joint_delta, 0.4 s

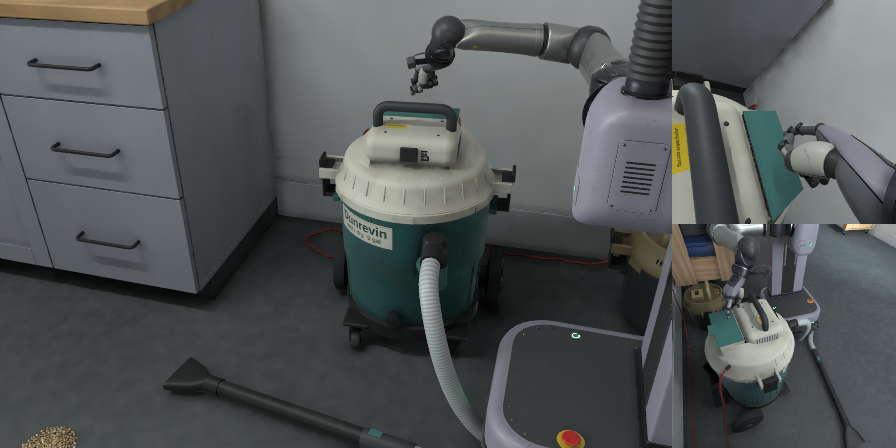R joints 87 84 100 102 57 88 -107, 466 -448 635, -3 2 -100, 55 -84 -3, 0, tips 27 65 79, 24 92 102, 5 34 54, -9 32 49. Torso joints 406. Camera 170 1067 1240, 28 -80 -52, -95 -31 -4

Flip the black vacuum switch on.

R552412497609447596513500t501500501i500500500m500499500r500500500
